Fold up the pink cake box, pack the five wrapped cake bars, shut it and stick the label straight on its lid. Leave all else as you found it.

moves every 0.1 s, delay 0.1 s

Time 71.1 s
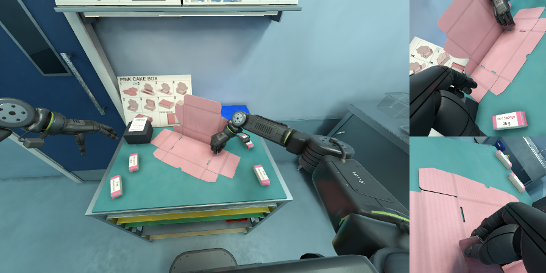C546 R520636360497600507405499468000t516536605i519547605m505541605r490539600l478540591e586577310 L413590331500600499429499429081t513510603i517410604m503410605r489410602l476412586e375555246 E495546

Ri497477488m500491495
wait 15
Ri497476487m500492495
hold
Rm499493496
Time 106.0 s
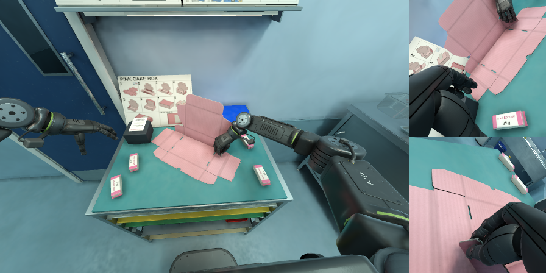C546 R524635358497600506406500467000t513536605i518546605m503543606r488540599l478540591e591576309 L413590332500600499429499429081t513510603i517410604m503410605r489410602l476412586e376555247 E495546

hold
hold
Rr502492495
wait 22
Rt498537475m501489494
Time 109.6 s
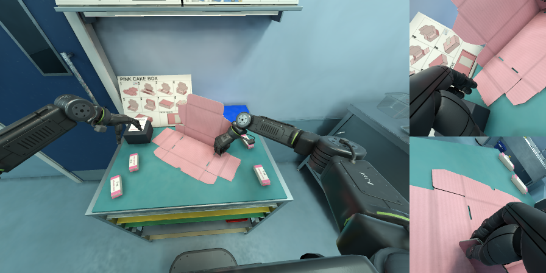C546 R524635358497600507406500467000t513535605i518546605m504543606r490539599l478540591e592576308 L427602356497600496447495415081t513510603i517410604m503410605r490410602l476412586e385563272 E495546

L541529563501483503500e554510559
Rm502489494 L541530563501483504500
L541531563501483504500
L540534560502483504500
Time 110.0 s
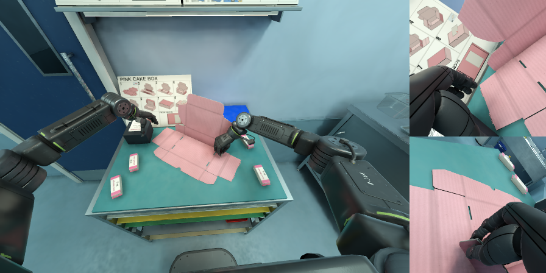C546 R524636357497600506406500467000t513535605i518546605m502543605r490539599l478540591e591576308 L439612377495600494465493407081t513510603i517410604m503410605r489410602l476412586e401567290 E495546

L537542552502485503500
L532549541502487503500
Rm501490495 L523550525
L514545511501495502500
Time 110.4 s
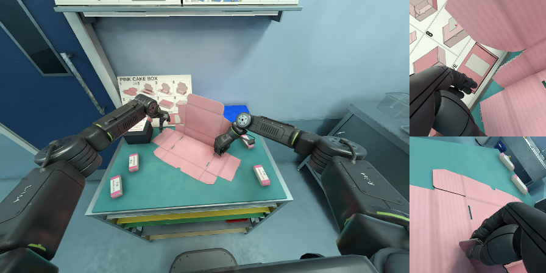C546 R524636357497600507406500467000t513535605i518546605m503543606r490539599l478540591e591576308 L451625394493600493481492402081t513510603i517410604m503410605r489410602l476412586e425571304 E495546

L506537502
Rm498492496 L502529499
L501521498
Rm499491495 L501514498
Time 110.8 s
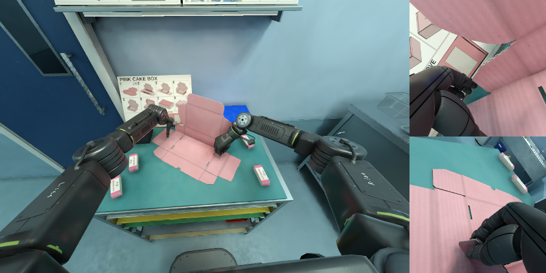C546 R524636357497600507406500467000t513535605i518546605m504544606r490539599l478540591e591576308 L454639398492599493485492401081t513510603i517410604m503410605r489410602l476412586e439576306 E495546

Rm501489494 L500508498
hold
Rm499491495
hold
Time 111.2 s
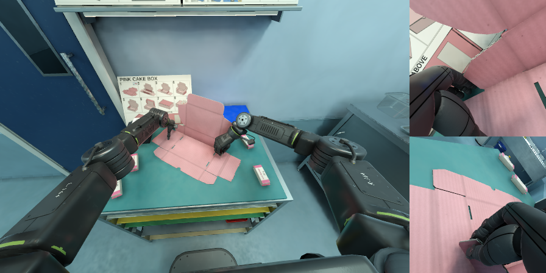C546 R524636357497600507406500467000t513535605i518545605m505543606r490539599l478540591e591576308 L454641398492600494485493401081t513510603i517410604m503411605r489410602l476412586e441577306 E495546

hold
Rm502489494
hold
Rm503488493
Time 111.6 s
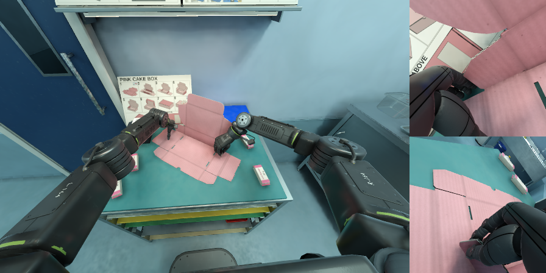C546 R524636357497600506406500467000t512535605i518546605m501543605r490539599l478540591e591576308 L454641398492600494485493401081t513510603i517410604m503411605r489410602l476412586e441577307 E495546

Lm500499500
hold
Rm501490494
hold
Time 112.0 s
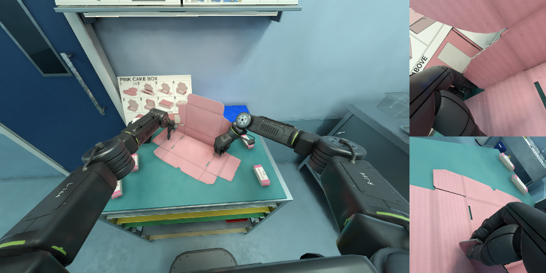C546 R524636357497600506406500467000t513535605i518546605m504543606r490539599l478540591e591576308 L454641398492600494485493401081t513510603i517410604m503411605r489410602l476412586e441577307 E495546

hold
Rm499491495 Lm500498500
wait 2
L497500494
L496500491
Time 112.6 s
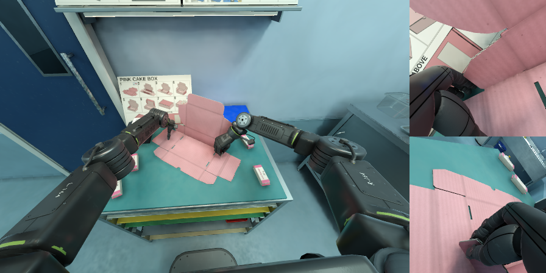C546 R524636358497600507406500467000t513535605i518546605m506544606r490539599l478540591e591576308 L454641398492600494485493401081t513510603i517410604m503410605r489410602l476412586e440577306 E495546

L494500488500499500500
L493500485
L492500481499498500500e470501492
L491500478499497500500m500502500
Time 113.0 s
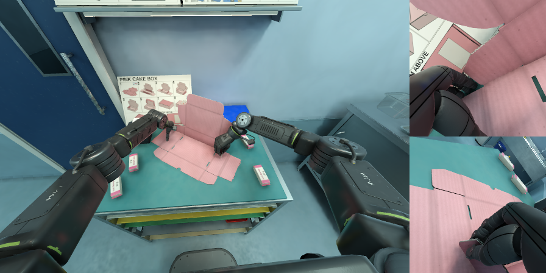C546 R524636357497600507406500467000t513535605i518546605m506544606r490539599l478540591e591576308 L452641394492600495486494401081t513510603i517410604m503408605r490410602l476412586e431579304 E495546

L490500473499496499500m500503500
L489500469499495499500
L488500463499495500500
Ri498480490m498490495 L488500460499494500500m500503501
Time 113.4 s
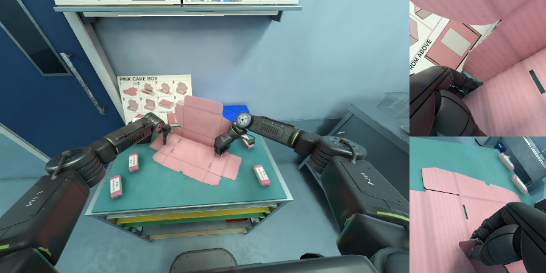C546 R524635357497600506406500467000t513535605i518545605m506544606r490540599l478540591e591576308 L449641386492600494491494401081t513510603i517410604m503409605r490410602l476412586e419579299 E495546

R499501500 L489500457499494500500
R499501501 L491500457499493499500
R498501501m502489494 L492500457499493499500
R498501502 L494500458499493500500e474499479
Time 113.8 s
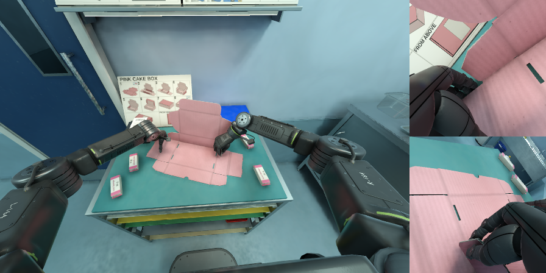C546 R524635358497600506406500467000t512535605i518546605m501543605r490540599l478540591e591576309 L446641375492600494497494400081t513510603i517410604m503410605r490410602l476412586e409580293 E495546

L495500460499494500500
R499500502 L497500463499494500500
R498501502 L499501465499495500500
R498500502 L500501468499495500500
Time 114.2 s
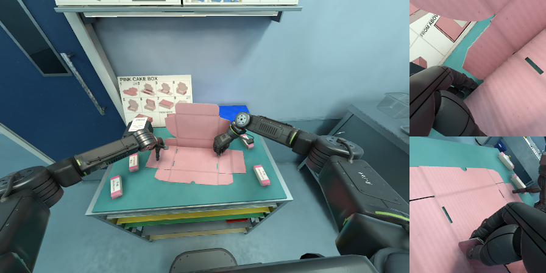C546 R523636358497600506406500467000t513535605i518546605m505543606r490540599l478540591e590576309 L445641362493600494504494400081t513510603i517410604m503411605r490410602l476412586e401580286 E495546

R498501502 L501501473499496500500
R498500502 L501500479499497500500
L501500486
hold
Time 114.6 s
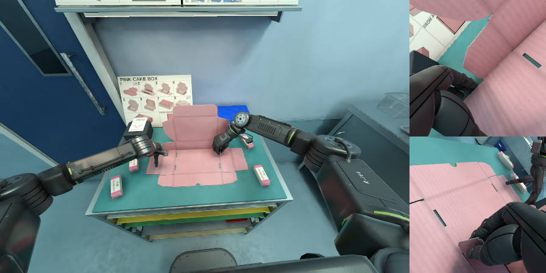C546 R523636359498600506406500467000t513535605i518546605m505543606r490540599l478540591e589576310 L445641354493600494508494400081t513510603i517410604m503410605r490410602l476412586e397580282 E495546

L500500496499499500500
hold
hold
hold
L499496502i501501501
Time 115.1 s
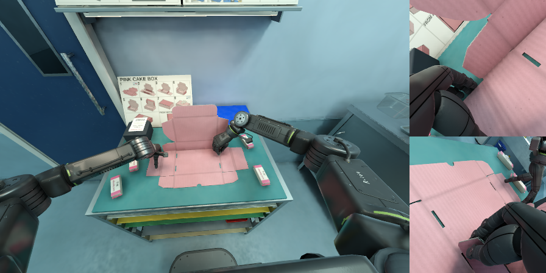C546 R523636359497600507406500467000t513535605i518546605m505543606r490540599l478540591e589576310 L445641353493600493509494401081t513510603i517410604m503410605r490410602l476412586e397580281 E495546

Rt499530483i498484493m500492496r502494497 L497489503
Rt498511496i499495498m500497499r501498499 L495474502
Rt500499500i500501500m500501500r499500500 L495461497500502499500t500498501i500502501m500503500r500503500l500502501
Rt499499500r499501500l500502500 L500454487504510497500t500496501i499505500m500504499r500505500l500503502e481477488
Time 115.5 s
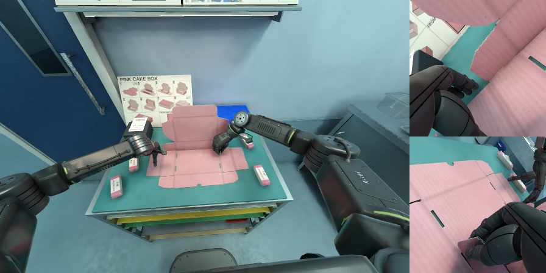C546 R523636359497600507406500467000t514534605i519546606m505544606r490540600l478540591e589576309 L444637354494600493509493401081t513510603i518413605m503412606r490410602l476412586e396579281 E495546

Rt499501500r500500499l500501500 L507452476508519495500t500495501m500504500r500505500
R498498500500506499500t499501500r500501500l500501500 L512453469511527494500t500495501i500504500m500505500r500505500
R496494501500511499500t500498499i500504500m500504500r499504500l499504500 L513456466512529493500r500504500l500503502
R498489505501510499500t500490499i499510500m500511500r499509501l499513501 L511468474509522495500r500503500l500503502
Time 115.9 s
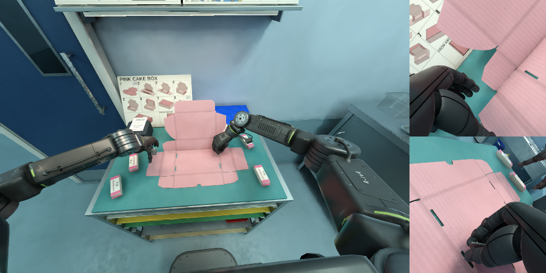C546 R522635359498600506405500470001t513532606i519547606m505545606r490542599l478541591e589576309 L446622347497600502489502401074t513505604i518418605m503418605r490417602l476415587e389572275 E495546

R501486510500507499500t500497499i499502500m499503500r500505502l499506501
R505485516497503499500t500495500i499504500m499504500r500508502l500507500 L504492493502506498500t500499500
R506486521493501499500t500493500i500507500m499506500r500511502l500507500
R505489520493500500500t500491500i500510500m499510499r500510501l500512500 Lt500494501i500505501m500503500
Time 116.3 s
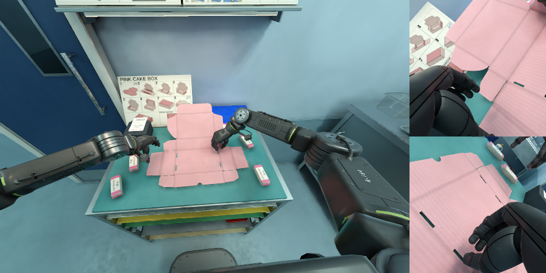C546 R523631364500600504403501477016t513525605i518555606m504553606r489553602l477553592e587574311 L448616343502600509474509404071t513503605i518419605m503419605r490419602l477419589e384568268 E495546

R504489517496500500500t500499500i500499500m499501500r501502500l500503500 L500500499t500500499i500501500m500501500
R503484511t500497500i500501500m500503500r501503500l500505500 Lt500496500i500502500m500501500
R503476505t500494500i500504500m500506500r500507500l500507500 Lt500489500i500505500m500503500
R502462501r500507500 Lt500502500i500498500m500499500
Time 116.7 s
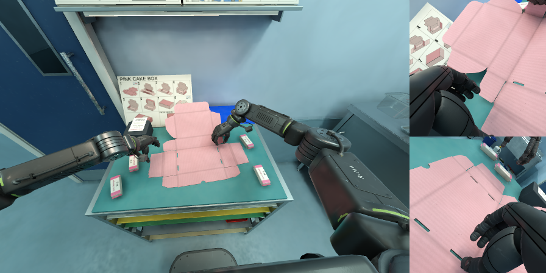C546 R524627369500600500403500477028t513519605i518560606m503559606r490560602l477561592e583572313 L449616343502600508474509404063t513497605i518423606m503421605r490419602l477419590e384568267 E495546

R501452500e506473503
R501457499e504472505
R500469499e502478503 Lt500503499
R500483498e500488502
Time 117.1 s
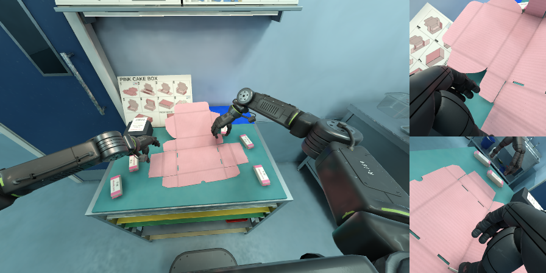C546 R524614369500600500403500477036t513515605i518564606m503564605r490564602l477566592e585564314 L448616343502600508474509404069t513502605i518420606m503420605r490419602l477419590e384568268 E495546

Re498495502
hold
R501499499
hold
hold
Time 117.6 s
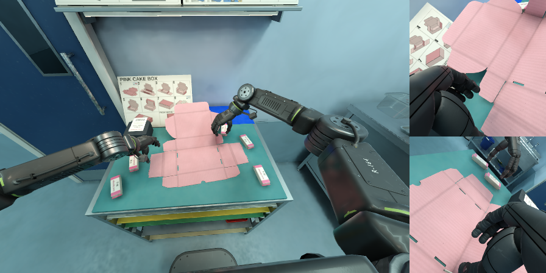C546 R524612369500600500403500477036t513515605i518564606m503564605r490564602l477566592e585563314 L449616343502600508474509404070t513502604i518420606m503420605r490419602l477419590e384568267 E495546

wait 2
R501499498 L500499499
R502499497
L499499498
hold
L500499498
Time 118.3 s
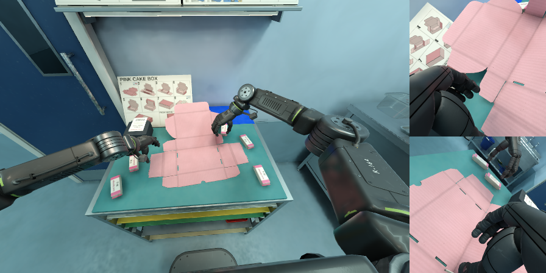C546 R524612368500600500403500477036t513515605i518564606m503564605r490564602l477566592e586563314 L448616343502600508474509404070t513502604i518420606m503420605r490419602l477419590e384568267 E495546

hold
hold
R501501488502513504500t500498500i500502500m500502500r500502500l500502500 L517500514500513502500t500505500i500494499m500494500r500495500l500495497
R501503477504525508500 L534501528499527504500t500508499i500491499m500491500r500491500l500493497
R501504468505535512500e559502465 L548501540499538505500t500507499m500492500
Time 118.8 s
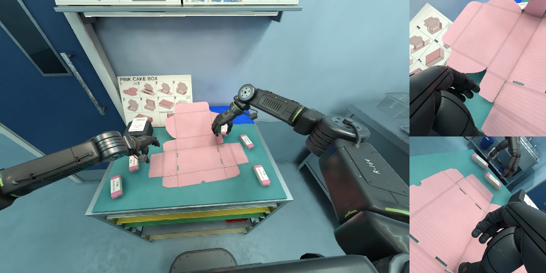C546 R525612367499600501401499483038t513514605i518565606m503565605r490565602l477567592e592564311 L450616345502600508468508406076t513505604i518416605m503416605r490416602l477418589e387569271 E495546

R502504463506539514500 L554500544500543505500
R501504461506540515500 L555500546500544505500l500498499
R499504459506540515500 L554502546500545505500
R497503458505539516500 L552512544500543505500
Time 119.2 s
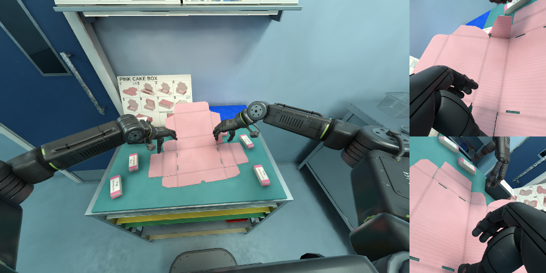C546 R525614357490599511404487525040t513513605i518566606m503566605r490566602l477568592e609562299 L466617358499600505429503429081t513510603i518412605m503411605r490410602l477412586e400569289 E495546

R496503458505537516500 L548524540501539504500
R493506455505537516500 L537534529501529502500
R490510453506538515500 L524538516501518501500
R484518449507535514500 L512530506501509500500
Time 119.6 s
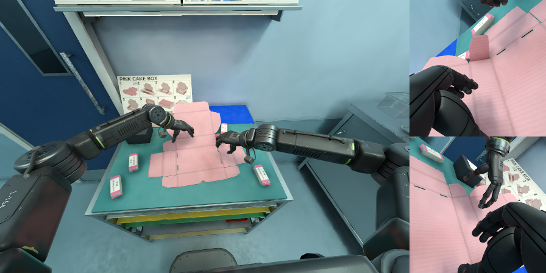C546 R524616346483596521421474556040t513513605i518566606m503566605r490566602l477568592e615566290 L478623370497600505408499460081t513510603i518412605m503411605r490410602l477412586e416572300 E495546

R477525446507531512500 L504518501
R475527450505522509500
R477525459503513506500
R484518473
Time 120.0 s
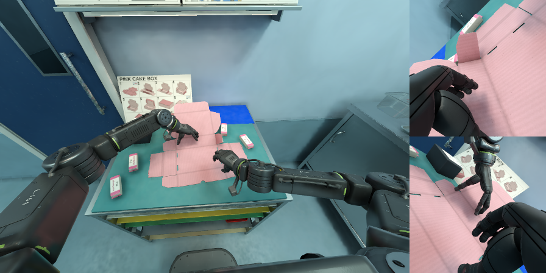C546 R518623330480592533448462576040t513513605i518566606m503566605r490566602l477568592e613585284 L481630372497600506406499467081t513510603i518412605m503411605r490410602l477412586e422576302 E495546

R491511485501503501500
hold
hold
R499500499500500500500
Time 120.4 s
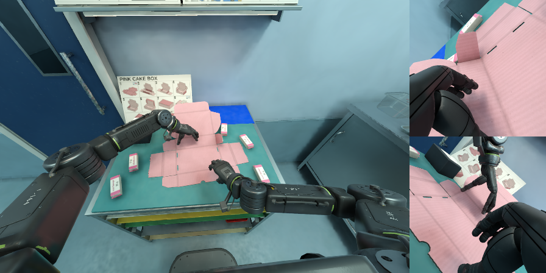C546 R514628324479591535454459579040t513513605i518566606m503566605r490566602l477568592e610593282 L482631372497600506406499467081t513510603i518412605m503411605r490410602l477412586e422576301 E495546

hold
hold
hold
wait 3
R500515500503500502500 L500502501
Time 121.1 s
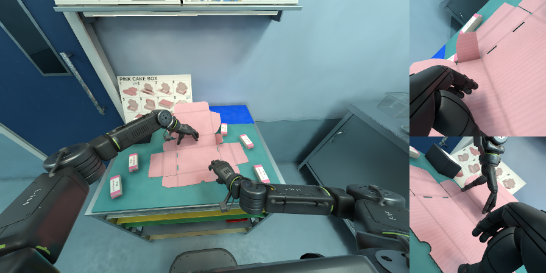C546 R514628324479591535454459579040t513513605i518566606m503566605r490566602l477568592e610593282 L481631372497600506406499467081t513510603i518412605m503411605r490410602l477412586e422576301 E495546

R500529500506500504500 L500504503
R500533500506500503500 L499507506
R500525499504500502500e497509492 L499509507
R500514499 L498510507
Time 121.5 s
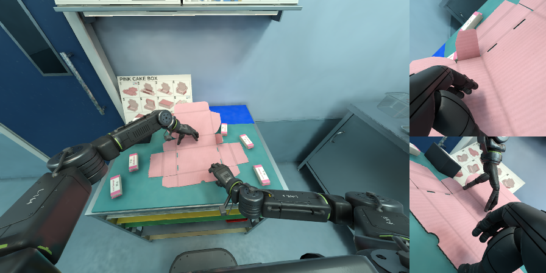C546 R514636325477589540455454577040t513513605i518566606m503566605r490566602l477568592e609597278 L481633374497600506406499467081t513510603i518412605m503411605r490410602l477412586e424577302 E495546

R499507500 L498509506
R498502507 L499506504
R497500514
R496499518
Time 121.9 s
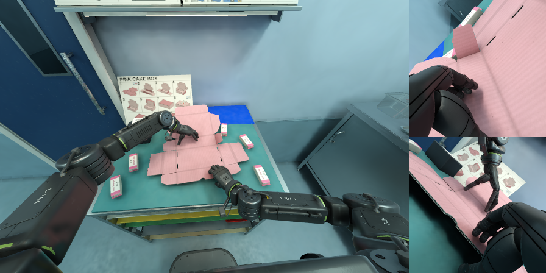C546 R514638327476588540456453576040t513513605i518566606m503566605r490566602l477568592e608597279 L481635376497600506406499467081t513510603i518412605m503411605r490410602l477412586e427578303 E495546

R496499518
R497499513
hold
hold
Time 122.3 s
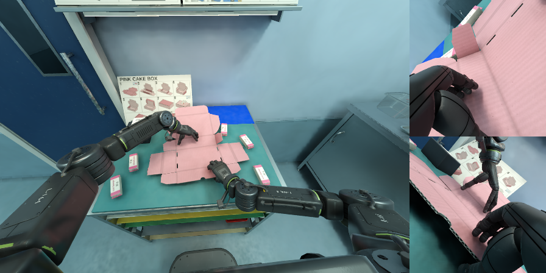C546 R513638331476588540455453576040t513513605i518566606m503566605r490566602l477568592e607597281 L481636376497600506406499467081t513510603i518412605m503411605r490410602l477412586e427578303 E495546

hold
hold
hold
L503496477e480496494
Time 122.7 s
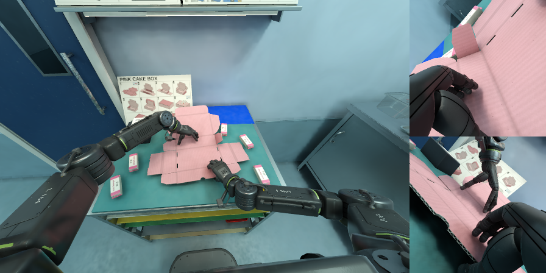C546 R513638332476588540456453576040t513513605i518566606m503566605r490566602l477568592e607597281 L481636376497600506406499467081t513510603i518412605m503411605r490410602l477412586e427578303 E495546

L507494456
L509505440
L509517439500501500500
L507524454
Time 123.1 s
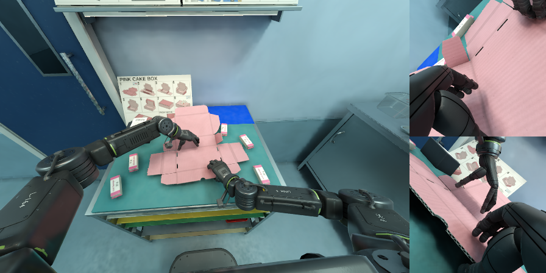C546 R513638332476588540455453576040t513513605i518566606m503566605r490566602l477568592e607597281 L483637362496600507406499467081t513510603i518412605m503411605r490410602l477412586e416578298 E495546

L505523473
L502519489
R500499500 L501517495
R500496501 L500515496
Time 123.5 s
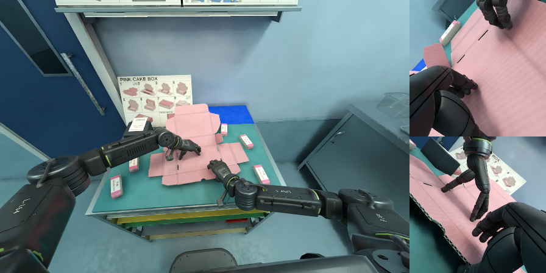C546 R513638332476588541456453576041t513512605i518566606m503566605r490566602l477568592e607597282 L485641356498600508406501467081t512511603i517412605m501410604r490410602l477412586e413581296 E495546

R499491503498500499500 Li501498499m503500501
R498486508496500498500t500502500
R497481513494500496500t499505500 Lt502500500m504500502
R497479517494500496500t499507500 Li502497499
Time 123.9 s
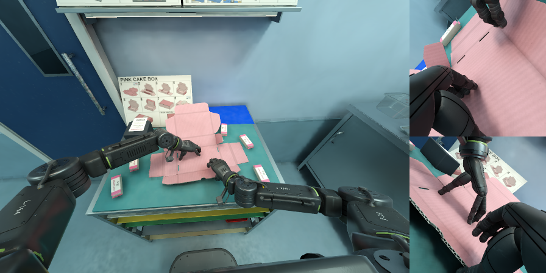C545 R512636334478590538455456578046t513508605i518566606m503566605r490566602l477568592e606595285 L485642357499600508406502467081t511511603i517412605m501410604r490410602l477412586e413582296 E495546

R497479520t499503500i500499500m500499500r500498500l500498500
R496482524t500511499i500494499m500497499r500494500l500494500 Lm505500503
R496486527500500500500t501522497i500489498m500494499l500494500 Lt503499501
R496491529501500501500t502535492i499484496m500492498e493492515 Li501497499m506501503
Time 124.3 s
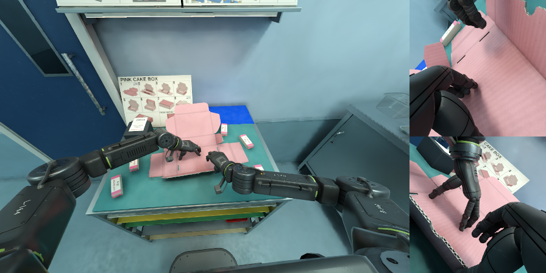C545 R511630340480592535454460579040t514509605i518560605m503563605r490561602l477563592e605592290 L485642357499600509406502467081t512511603i518411604m501410605r490410602l477412586e413582296 E495546

R496496531502500501500t502537489i499486496m500492498
R495504532502500501500t502521494i500496499m500498499 Li500499500m507501502
R496512531t498490502i501509503m500501501r500499500l500499500 Li499501501
R497519526500500500500t497482506m500502502 Lm507501502
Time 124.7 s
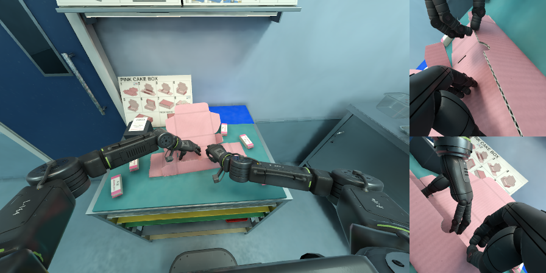C545 R510630350479591536454458578005t515537598i517551603m503558604r490560602l477561592e602591294 L485642357499600509406502467081t512511603i518409604m502410605r490410602l477412586e413582296 E495546

R499524520499500499500t496477507
R501522512t495475506 Lt502499500
R503516505t496471505i500503500m500502500r500502500l500502500
R504507496498501499500t495467504 Lm507503502
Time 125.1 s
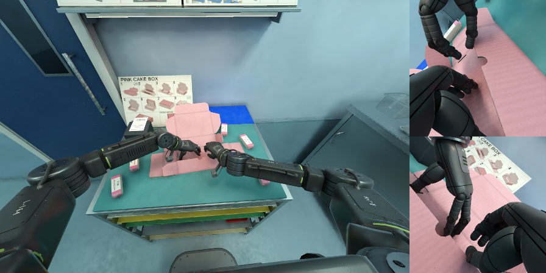C545 R509633355479591536454458578011t516534600i518558605m503559605r490559602l477561592e600592296 L485642357499600509406502467081t512510603i518412605m502409605r490410602l477412586e414582296 E495546

R505496488497501498500t494463504
R506487479497500498500t493461503 Lt503500500
R507478473496500497500t495460501i500501500m500501500r500501500l500501500e512485500 Lt503499500m505504501
R506467469491500495500t498472496i500503500m500503500r500503500l500503500
